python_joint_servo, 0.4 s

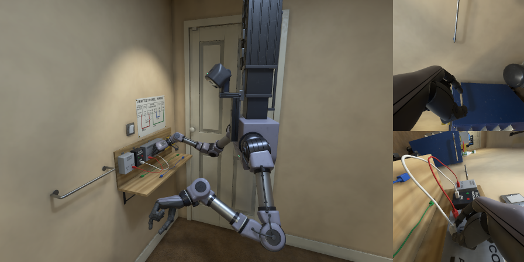R joints 25 39 88 67 -54 -78, 659 -458 956, 70 -18 -69, 45 86 23, 2, tips 13 35 124, 21 58 125, 5 45 63, -12 43 56, -28 40 51. L joints -9 38 135 -7 -69 -4, 458 442 996, 38 65 -66, -92 32 -22, 16, tips 15 -25 124, 22 -68 126, 5 -43 74, -11 -40 66, -27 -38 59. Torso joints 566. Base. Camera 295 1108 1532, 1 -97 -24, -100 -1 0
right.servo_j([0.445, 0.682, 1.542, 1.174, -0.950, -1.357])
right.gripper.move(0.002)
right.move_thumb(0.013, 0.035, 0.124)
right.move_index(0.021, 0.058, 0.125)
right.move_middle(0.005, 0.045, 0.063)
right.move_ring(-0.012, 0.043, 0.056)
right.move_little(-0.028, 0.040, 0.051)
left.servo_j([-0.163, 0.661, 2.357, -0.116, -1.197, -0.072])
left.gripper.move(0.016)
left.move_thumb(0.015, -0.025, 0.124)
left.move_index(0.022, -0.068, 0.126)
left.move_middle(0.005, -0.043, 0.074)
left.move_ring(-0.011, -0.040, 0.066)
left.move_little(-0.027, -0.038, 0.059)
torso.move(0.566)
base.move(0.000, 0.000, 0.000)

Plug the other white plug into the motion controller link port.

right.servo_j([0.507, 0.657, 1.470, 1.172, -0.971, -1.403])
right.gripper.move(0.000)
right.move_thumb(0.020, 0.066, 0.109)
right.move_index(0.019, 0.028, 0.109)
right.move_middle(0.005, 0.044, 0.063)
right.move_ring(-0.012, 0.043, 0.055)
right.move_little(-0.027, 0.040, 0.051)
left.servo_j([-0.148, 0.645, 2.353, -0.115, -1.201, -0.090])
left.move_middle(0.005, -0.044, 0.074)
